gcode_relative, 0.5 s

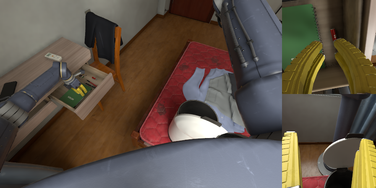R 183 -491 439, -60 76 -23, 79 62 -1, 110. L 689 258 87, -2 -13 -99, -71 -70 10, 21. Camera 88 -18 848, 53 -14 -84, -26 -97 0

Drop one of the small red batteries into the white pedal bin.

T2 G91 G1 X-5.5 Y-1.2 Z-0.6 A1.5 B2.8 C0.9 S20.5
